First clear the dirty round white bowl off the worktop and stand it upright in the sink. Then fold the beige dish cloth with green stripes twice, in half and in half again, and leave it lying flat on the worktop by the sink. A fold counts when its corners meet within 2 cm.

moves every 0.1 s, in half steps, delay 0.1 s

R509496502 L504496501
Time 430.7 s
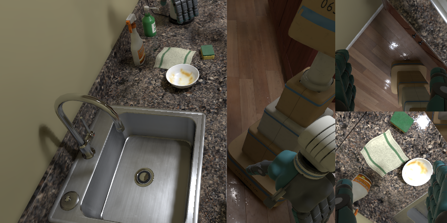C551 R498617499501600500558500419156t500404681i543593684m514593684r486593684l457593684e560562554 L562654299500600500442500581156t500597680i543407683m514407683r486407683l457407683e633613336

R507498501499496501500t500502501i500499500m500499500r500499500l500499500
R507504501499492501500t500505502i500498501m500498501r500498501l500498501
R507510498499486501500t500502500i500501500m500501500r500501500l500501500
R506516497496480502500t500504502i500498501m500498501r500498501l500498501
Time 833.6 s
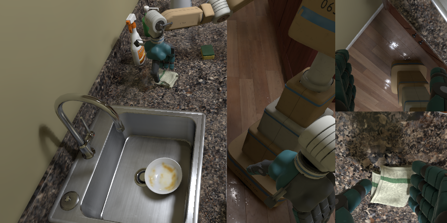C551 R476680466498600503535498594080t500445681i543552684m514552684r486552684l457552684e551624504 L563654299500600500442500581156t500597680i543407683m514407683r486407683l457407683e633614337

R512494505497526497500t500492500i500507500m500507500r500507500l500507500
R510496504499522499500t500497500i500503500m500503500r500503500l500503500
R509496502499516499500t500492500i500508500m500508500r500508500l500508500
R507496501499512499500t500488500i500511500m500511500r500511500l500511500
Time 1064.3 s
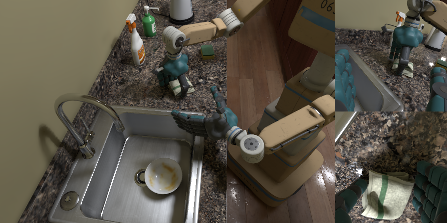C551 R494688446498600503444496583096t500437680i543559683m514559683r486559683l457559683e562637493 L515665391443511581578477558156t500597680i543407683m514407683r486407683l457407683e627628365

Rt500503500i500498500m500498500r500498500l500498500
Rt500503500
Ri500498500m500498500r500498500l500498500
Rt500503500i500498500m500498500r500498500l500498500
Ri500498500m500498500r500498500l500498500
Rt500504500i500498500m500498500r500498500l500498500
Ri500498500m500498500r500498500l500498500
R503498500500500500500i500498500m500498500r500498500l500498500
Rt500504500i500497500m500497500r500497500l500497500
R502498504499500499500
R500498506t500504500i500497500m500497500r500497500l500497500
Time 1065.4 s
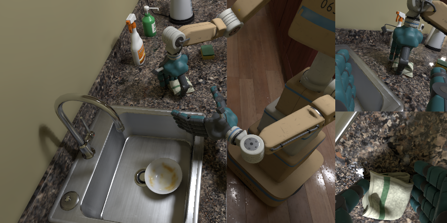C551 R494688446498600503444497583087t500442680i543555683m514555683r486555683l457555683e561637493 L515665391442511581578477558156t500597680i543407683m514407683r486407683l457407683e627629365

R500498506t500504500
R502498504i500497500m500497500r500497500l500497500
R502498504t500504500
R500498503501500501500i500497500m500497500r500497500l500497500
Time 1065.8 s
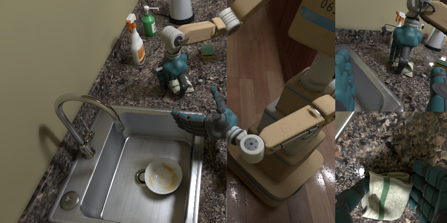C551 R493689447499600502444498583082t500445680i543552684m514552684r486552684l457552684e561636494 L515665391442511581578477558156t500597680i543407683m514407683r486407683l457407683e627629365

hold
hold
hold
R503498503503500503500i500499500m500499500r500499500l500499500
hold
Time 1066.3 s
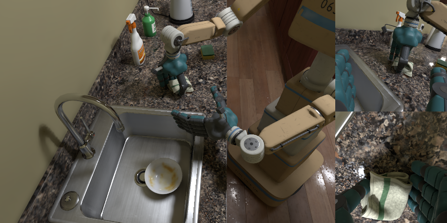C551 R493689448499600502444498583078t500447680i543550684m514550684r486550684l457550684e561636494 L515665391442511581578477558156t500597680i543407683m514407683r486407683l457407683e627628365

R503498503503500503500t500499501i500502500m500502500r500502500l500502500
R502498504t500498501
R500498506503500503500t500494501i500507500m500507500r500507500l500507500
R499498507504500504500t500497500i500503500m500503500r500503500l500503500
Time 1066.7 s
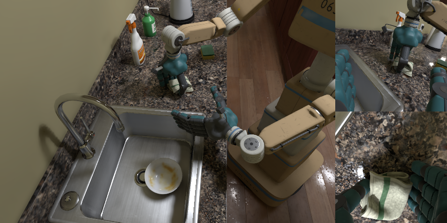C551 R493688448498600503444496583079t500446680i543551684m514551684r486551684l457551684e561636494 L515665391442511581578477558156t500597680i543407683m514407683r486407683l457407683e627628365

R499498507t500492500i500507500m500507500r500507500l500507500
R500498506506502503500t500492500
Rt500492500
R503498500t500494500
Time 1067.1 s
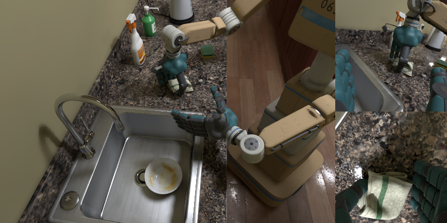C551 R492688450496600505445493583093t500439680i543558684m514558684r486558684l457558684e561636494 L515665391442511581578477558156t500597680i543407683m514407683r486407683l457407683e627628365

Rt500495500
hold
Rt500498500
L507494501
Rt500499500
R504496498t500500501
R504494498t500501500
R506490497
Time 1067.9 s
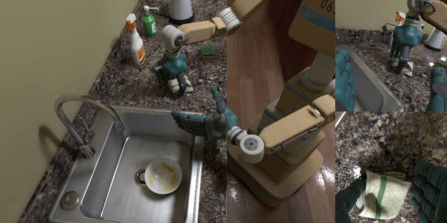C551 R492688450496600506445493583098t500435680i543559684m514559684r486559684l457559684e561636494 L515665391442511581578477558156t500597680i543407683m514407683r486407683l457407683e627628365

R505484494
R504476493t500501500
R504472493t500502500
R506466497
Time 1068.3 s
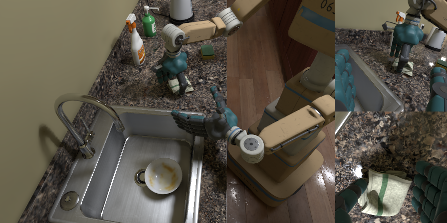C551 R492685449496600506445493583097t500436680i543559684m514559684r486559684l457559684e561636493 L515665391442511581578477558156t500597680i543407683m514407683r486407683l457407683e627628365

R506464497500496500500t500503500i500499500m500499500r500499500l500499500
R510468493500486500500
R514476485501474501500t500503500i500498500m500498500r500498500l500498500
R518484484501468501500t500501500i500500499m500500499r500500499l500500499
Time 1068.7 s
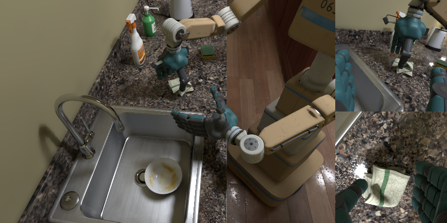C551 R493679448495600506441492580095t500438680i543558684m514558684r486558684l457558684e559635493 L515665391443511581578477558156t500597680i543407683m514407683r486407683l457407683e627628365

R519488485501468501500t500503500i500499500m500499500r500499500l500499500
R517492488501468501500i500498500m500498500r500498500l500498500
R514494488501468501500t500502500i500499500m500499500r500499500l500499500
R515496492500470500500t500503500i500498500m500498500r500498500l500498500
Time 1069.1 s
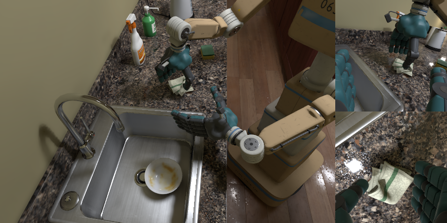C551 R496677444492600506421490561091t500440680i543557683m514557683r486557683l457557683e562637491 L515665391443511581578477558156t500597680i543407683m514407683r486407683l457407683e627628365

R517494494500470500500t500505500i500495500m500495500r500495500l500495500
R515496495500468500500t500505500i500495500m500495500r500495500l500495500
R514496497500468500500t500502500i500499500m500499500r500499500l500499500
R514498499500470500500t500503500i500499500m500499500r500499500l500499500
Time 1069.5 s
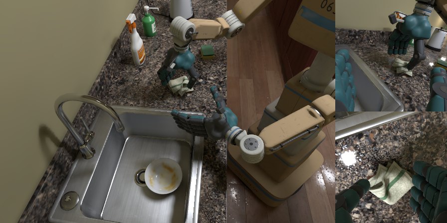C551 R498677443491600504410490543085t500443680i543553683m514553683r486553683l457553683e563639492 L515665391443511581578477558156t500597680i543407683m514407683r486407683l457407683e627628365

R514498499501472501500t500504500i500497500m500497500r500497500l500497500
R510498498501482501500t500503500i500498500m500498500r500498500l500498500
R504498498500494500500i500498500m500498500r500498500l500498500
Rt500502500
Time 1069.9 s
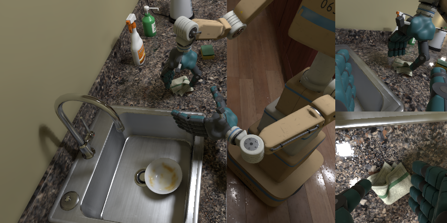C551 R500677442490599503404489525080t500446680i543551683m514551683r486551683l457551683e565640493 L515665391443511581578477558156t500597680i543407683m514407683r486407683l457407683e627628365

R503496500t500503500i500499500m500499500r500499500l500499500
Rt500501500
Rt500503500i500498500m500498500r500498500l500498500
Rt500502500i500497500m500497500r500497500l500497500
R503500503501498501500i500499500m500499500r500499500l500499500
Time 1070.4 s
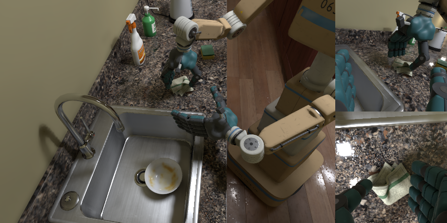C551 R500677442490599502404490525076t500448680i543550683m514550683r486550683l457550683e565640493 L515665391443511581578477558156t500597680i543407683m514407683r486407683l457407683e627628365

R503504503501496501500t500502500i500499500m500499500r500499500l500499500
R503506503500496503500
R503506503500496503500t500502500i500499500m500499500r500499500l500499500
R503508503500496503500t500501500i500500501m500500501r500500501l500500501
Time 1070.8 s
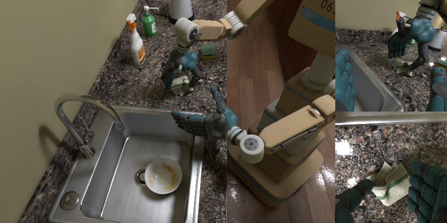C551 R500679443489599503403488522074t500449680i543549683m514549683r486549683l457549683e566641493 L515665391442511581578477558156t500597680i543407683m514407683r486407683l457407683e627628365

R504510501500496503500i500499500m500499500r500499500l500499500
R504510501502496504500i500499500m500499500r500499500l500499500
R503508500
R503508500499498501500
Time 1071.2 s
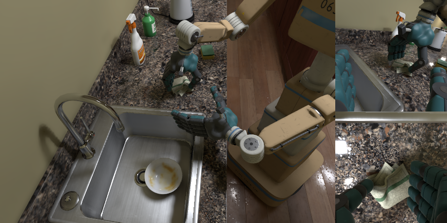C551 R500682443487599503403486519073t500450680i543548684m514548684r486548684l457548684e568642494 L515665391442511581578477558156t500597680i543407683m514407683r486407683l457407683e627628365

R503508503500496500500
R503508503
R501508501
R503506503
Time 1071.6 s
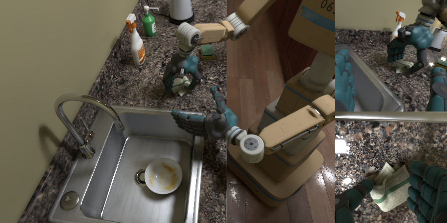C551 R500684444487599503402486517073t500450680i543548684m514548684r486548684l457548684e570643494 L515665391442511581578477558156t500597680i543407683m514407683r486407683l457407683e627628365

R504502501500500503500
R506500500
R506498497500500503500
R504498498500500503500
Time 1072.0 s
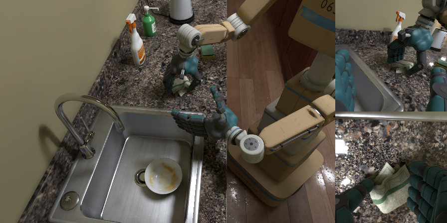C551 R501685444485599503403485517073t500450680i543548684m514548684r486548684l457548684e571644494 L515665391443511581578477558156t500597680i543407683m514407683r486407683l457407683e627628365

R501498501499500504500
R500498503499500504500
R501496501499500504500t500499500
hold
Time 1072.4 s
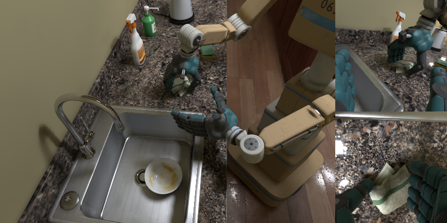C551 R500686444483599502403483517073t500450680i543548684m514548684r486548684l457548684e572644495 L515665391443511581578477558156t500597680i543407683m514407683r486407683l457407683e627628365

R503498500
hold
hold
R501498501501500499500
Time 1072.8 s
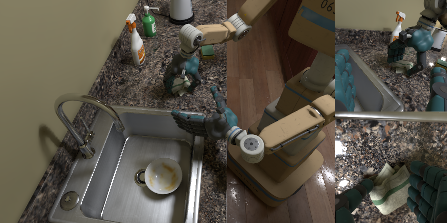C551 R500686444482598502403482518073t500449680i543548684m514548684r486548684l457548684e572644495 L515665391443511581578477558156t500597680i543407683m514407683r486407683l457407683e627628365

R501500501503500497500
R501500499
R501500499501500499500t500498500i500501500m500501500r500501500l500501500
R500500500501502499500
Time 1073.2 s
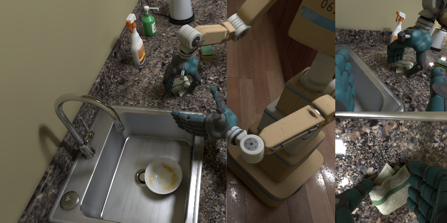C551 R500686444485599503403484517073t500449680i543548684m514548684r486548684l457548684e571644494 L515665391442511581578477558156t500597680i543407683m514407683r486407683l457407683e627628365

R501500501500506500500t500496500i500502500m500502500r500502500l500502500
R501500501501506501500i500502500m500502500r500502500l500502500
R501500501501506501500t500496500i500503500m500503500r500503500l500503500
R503500503500506500500t500495500i500503500m500503500r500503500l500503500
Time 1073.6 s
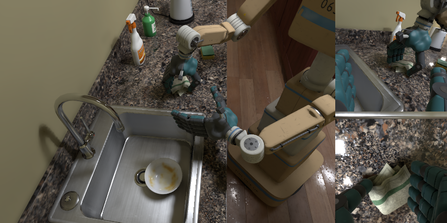C551 R500686444485599505403485520076t500448680i543549684m514549684r486549684l457549684e570644493 L515665391442511581578477558156t500597680i543407683m514407683r486407683l457407683e627628365

R502500504500506500500t500495500
R500500506500506500500t500493500i500502500m500502500r500502500l500502500
R502500504500506500500i500502500m500502500r500502500l500502500
R503500503t500494500
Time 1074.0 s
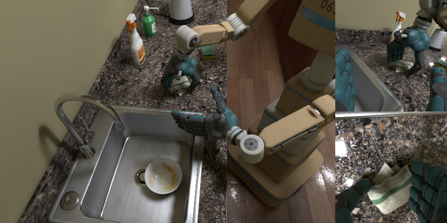C551 R499686445487599505404486525082t500444680i543552684m514552684r486552684l457552684e569643493 L515665391442511581578477558156t500597680i543407683m514407683r486407683l457407683e627628365

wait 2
Rt500496501
Rt500497501
hold
R504500501t500498501
R504498501t500499500
R504494498
R504490498t500501500i500499500m500499500r500499500l500499500
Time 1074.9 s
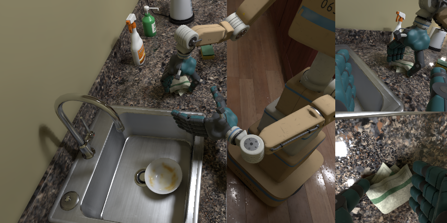C551 R499686445487599505404486526085t500442681i543553684m514553684r486553684l457553684e569643493 L515665391442511581578477558156t500597680i543407683m514407683r486407683l457407683e627628365

R507486498
R508480497
R508476494t500502500
R504468493i500501500m500501500r500501500l500501500
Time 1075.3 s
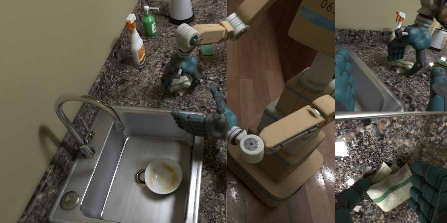C551 R500684445487599505404486526085t500442681i543552684m514552684r486552684l457552684e569643493 L515665391443511581578477558156t500597680i543407683m514407683r486407683l457407683e627628365

R503466494499502499500t500498500i500504500m500504500r500504500l500504500
R501470496496512496500t500496500i500506500m500506500r500506500l500506500
R501478499491524492500t500498500i500503500m500503500r500503500l500503500
R500482500488530489500t500493500i500507500m500507500r500507500l500507500
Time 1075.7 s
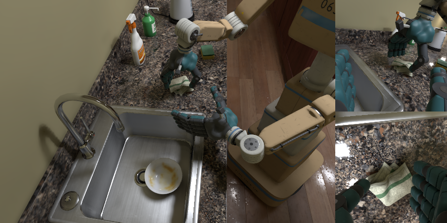C551 R500678443489599504406488532089t500441681i543556684m514556684r486556684l457556684e565640494 L515665391443511581578477558156t500597680i543407683m514407683r486407683l457407683e627628365

R500484500488532489500t500497500i500503500m500503500r500503500l500503500
R501484499488532489500t500492500i500508500m500508500r500508500l500508500
R503486497488530489500t500497500i500502500m500502500r500502500l500502500
R503488497493530490500t500492500i500507500m500507500r500507500l500507500
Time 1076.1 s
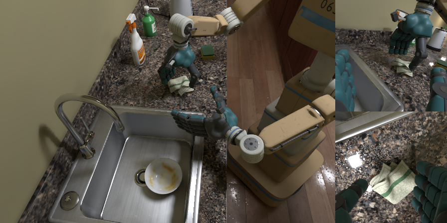C551 R500675443497600497416499554100t500436681i543562684m514562684r486562684l457562684e561636497 L515665391443511581578477558156t500597680i543407683m514407683r486407683l457407683e627628365

R501490499495532493500t500496500i500502500m500502500r500502500l500502500
R501490496497534494500t500491500i500508500m500508500r500508500l500508500
R501492499498534493500t500496500i500503500m500503500r500503500l500503500
R501492499498534493500t500492500i500508500m500508500r500508500l500508500
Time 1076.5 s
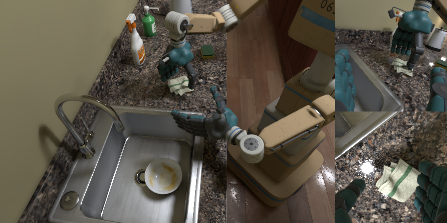C551 R499674443501600494430505571108t500432681i543566684m514566684r486566684l457566684e559634498 L515665391442511581578477558156t500597680i543407683m514407683r486407683l457407683e627628365

R503492500497532494500t500496500i500503500m500503500r500503500l500503500
R504490498497532494500t500491500i500508500m500508500r500508500l500508500
R504492498498534493500t500496500i500503500m500503500r500503500l500503500
R503492497498534493500t500491500i500508500m500508500r500508500l500508500
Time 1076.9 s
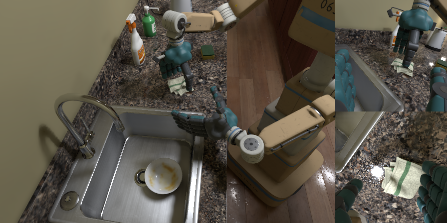C551 R499673442504600491451510586121t500426681i543572684m514572684r486572684l457572684e558633499 L515665391442511581578477558156t500597680i543407683m514407683r486407683l457407683e627628365

R503494497497532494500t500496500i500504500m500504500r500504500l500504500
R503494497497532494500t500491499i500508499m500508499r500508499l500508499
R506494497498532493500t500496499i500504499m500504499r500504499l500504499
R504494496498532493500t500491500i500508500m500508500r500508500l500508500
